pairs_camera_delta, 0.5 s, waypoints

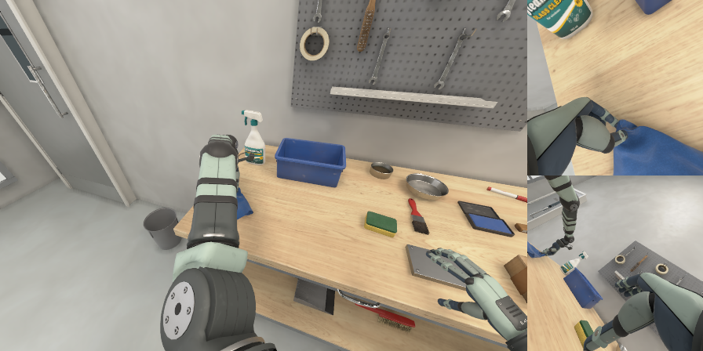R 359 212 414, -20 7 98, -18 -98 3, 81, tips 13 -10 103, 18 89 104, 3 90 105, -11 90 102. L -113 61 845, 8 100 -4, 9 -4 -99, 0, tips 13 -33 103, 14 -46 104, 5 -37 52, -8 -36 47. Camera 583, 0 -80 -60

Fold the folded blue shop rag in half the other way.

R: position x=+0 y=+0 z=+1 rotation rx=-0.2 ry=+0.3 rz=+0.1 | L: position x=+0 y=+2 z=+2 rotation rx=-0.5 ry=+0.7 rz=+0.4 grip=+13 thumb thumb_x=+0 thumb_y=+14 thumb_z=+1 index index_x=-1 index_y=-14 index_z=+1 middle middle_x=+0 middle_y=+1 middle_z=+7 ring ring_x=+0 ring_y=+3 ring_z=+8
